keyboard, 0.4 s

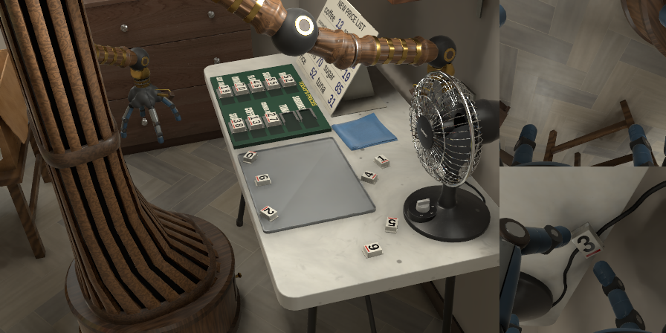R 469 985 1395, 13 98 -12, 96 -16 -22, 44, tips 0 -32 179, 146 0 158, 0 32 179, -146 0 157. L -477 1207 1981, 0 100 0, 44 0 -90, 195, tips 0 110 179, 110 0 179, 0 -110 179, -110 0 179. Base. Camera 1774, -5 58 81, 100 8 0

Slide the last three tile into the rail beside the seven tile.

R> d6 f2 s1
